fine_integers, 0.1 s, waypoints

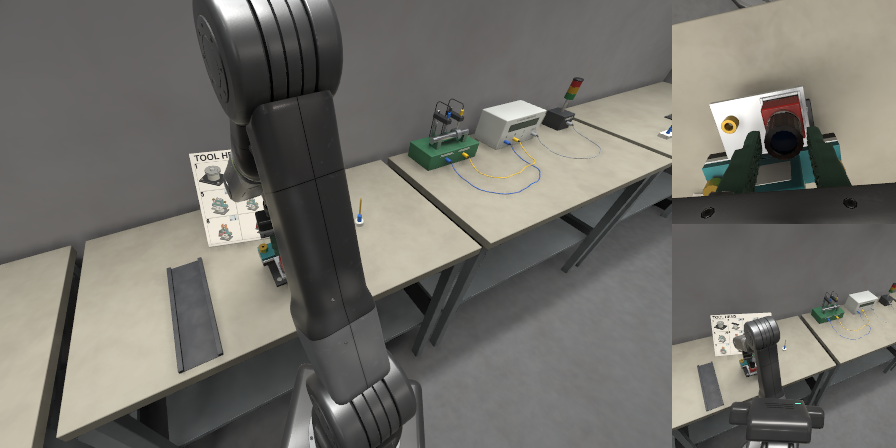R 412 215 166, -1 0 -100, -47 88 1, 39. Base. Camera -87 13 736, 72 10 -68, 14 -99 0
41170,21460,16567,7667,-30427,-92,3859,0,0,0

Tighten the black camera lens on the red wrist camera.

41171,21530,16561,20298,-23951,51,3859,-34,22,-8
